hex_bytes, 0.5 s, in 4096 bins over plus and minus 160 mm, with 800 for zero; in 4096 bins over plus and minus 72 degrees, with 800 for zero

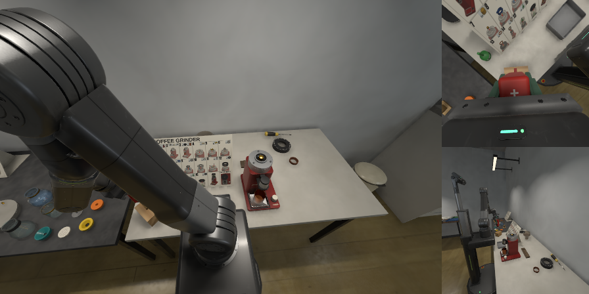R -343 579 311, 21 94 28, 80 0 -60, 42. Base. Camera 817, 0 72 69, 100 0 0

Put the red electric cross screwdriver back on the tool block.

7DF7FA875806811802B5E800800800
